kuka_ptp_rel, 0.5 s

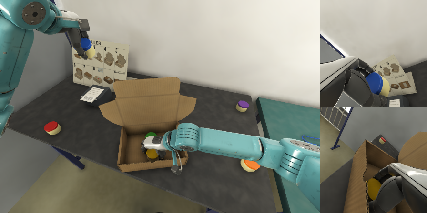R joints 60 24 -85 109 44 -52 16, 374 52 846, 2 5 -100, 34 94 5, 48, tips 14 13 124, 21 77 125, 4 76 125. L joints 74 40 -31 116 30 -108 47, 559 285 1204, 35 9 -93, -90 -25 -36, 48, tips 15 -13 124, 21 -76 126, 4 -76 126. Torso joints 318. Base. Head 4 46. Camera 144 6 1375, 69 5 -72, 7 -100 0

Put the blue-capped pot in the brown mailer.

R: GRIP(52.3)
R: SET_thumb({thumb_x -0.9, thumb_y -19.4, thumb_z 2.8})
R: SET_index({index_x 0.5, index_y 14.1, index_z 2.1})
R: SET_middle({middle_x -0.1, middle_y 7.4, middle_z 1.1})
L: GRIP(33.4)
L: SET_middle({middle_x 0.7, middle_y 0.6, middle_z -1.4})
